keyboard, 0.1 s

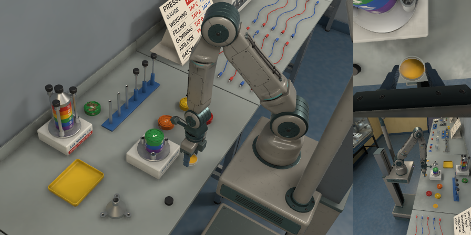R 149 1184 965, 0 100 0, 51 0 86, 54. Base. Camera 1249, 6 71 70, 100 -8 0

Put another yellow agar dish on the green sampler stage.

> a4 r16 w2 x8
